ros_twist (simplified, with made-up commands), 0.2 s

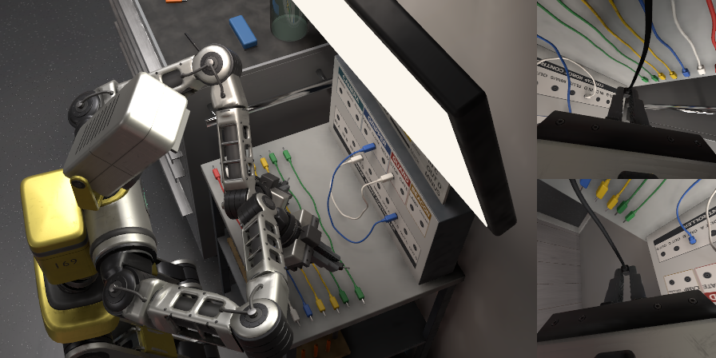R 449 -215 183, 65 -36 -67, 48 87 0, 12. L 416 38 110, 56 49 -67, -66 75 0, 12. Base. Camera 123 -915 1603, 15 54 -83, 96 -28 -1

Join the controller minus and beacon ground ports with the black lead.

right_twist: {linear: {x: 0.000, y: -0.006, z: 0.105}, angular: {x: -0.01, y: 0.00, z: 0.74}}
right_gripper: {position: 0.000}
left_twist: {linear: {x: 0.013, y: -0.171, z: 0.041}, angular: {x: 0.01, y: 0.01, z: -0.73}}
left_gripper: {position: 0.000}
cmd_vel: {linear: {x: 0.000, y: 0.000}, angular: {z: 0.00}}
